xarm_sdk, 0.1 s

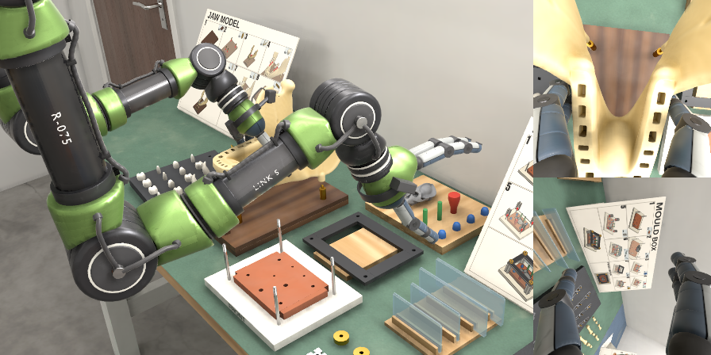R 587 -334 261, 86 -18 -48, 49 -1 87, 126, tips 0 -75 146, 12 74 147, -12 74 147. L 585 160 127, 35 2 -94, 0 -100 -2, 117, tips 0 67 146, 12 -71 147, -12 -65 147. Base. Camera -93 -938 809, 45 74 -49, 82 -57 -10
right.set_servo_cartesian([586.6, -334.4, 261.1, 118.9, 4.6, 80.9])
right.set_gripper_position(850)
right.move_thumb(0.0, -74.9, 145.6)
right.move_index(11.5, 73.7, 146.7)
right.move_middle(-11.5, 73.7, 146.7)
left.set_servo_cartesian([584.5, 159.5, 126.6, -179.0, -20.5, -0.1])
left.set_gripper_position(790)
left.move_thumb(0.0, 66.5, 146.0)
left.move_index(11.5, -70.8, 147.0)
left.move_middle(-11.5, -64.8, 147.2)
base.move(0.0, 0.0, 0.0)

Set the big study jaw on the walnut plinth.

right.set_servo_cartesian([586.6, -334.5, 261.1, 118.9, 4.6, 80.9])
right.move_thumb(0.0, -74.8, 145.6)
right.move_index(11.5, 73.6, 146.8)
right.move_middle(-11.5, 73.6, 146.8)
left.set_servo_cartesian([584.8, 158.8, 123.4, -178.9, -21.0, -0.1])
left.set_gripper_position(691)
left.move_thumb(0.0, 40.6, 149.6)
left.move_index(11.5, -46.4, 151.6)
left.move_middle(-11.5, -41.1, 149.9)
base.move(-0.1, 0.2, 0.0)
